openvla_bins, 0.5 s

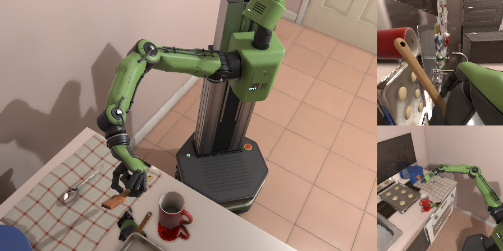R -175 196 1032, -28 96 -6, 91 25 -34, 10, tips 19 28 109, 18 60 109, 6 45 63, -10 43 55. Camera 2000, 9 -64 -76

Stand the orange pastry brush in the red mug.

170 127 93 82 111 176 0 128 128 128 128 128 128 128 128 128 128 128 128
